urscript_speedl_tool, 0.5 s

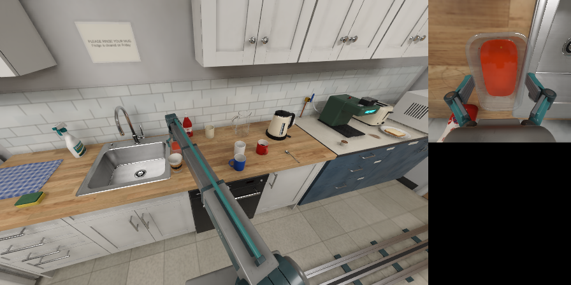R -294 701 868, 0 100 0, -95 0 -32, 96. Camera 748, 0 61 79, 100 0 0

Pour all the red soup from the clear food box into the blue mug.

speedl(in_tool([0.000, 0.000, 0.019, 0.00, 0.00, 0.00]), a=5)
rq_move(0)
